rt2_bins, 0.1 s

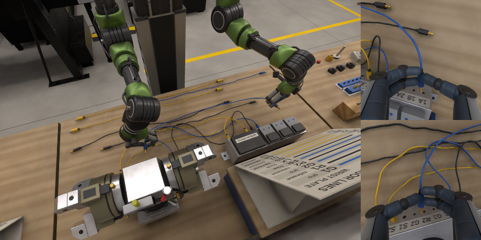R 438 -242 81, -3 16 -99, 10 98 15, 2, tips 0 -9 127, 12 9 131, -12 11 131. L 445 352 81, -2 -17 -99, -7 98 -16, 2, tips 0 10 127, 12 -9 131, -12 -10 131. Base. Camera 757 -206 691, -52 18 -84, 35 94 -1

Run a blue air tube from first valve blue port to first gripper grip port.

0 135 132 119 128 129 134 255 128 128 128 128 128 128 128 128 128 135 130 119 128 129 121 255 128 128 128 128 128 128 128 128 128 128 128 128
